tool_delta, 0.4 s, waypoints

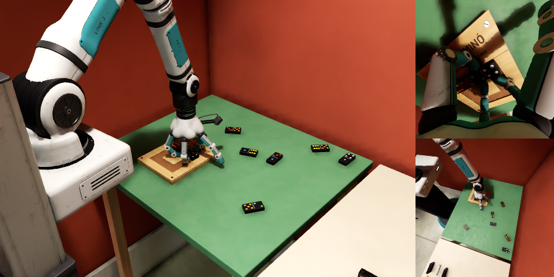R -87 758 1102, -1 100 0, -70 -1 -72, 40, tips 0 -29 133, 109 -36 131, 16 22 133, -17 22 133, -108 -35 133. Base. Camera 1535, -2 53 85, 100 3 0

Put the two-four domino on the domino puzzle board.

R499500499500500500499t500501501i500499500m500500500r500500500l500500500
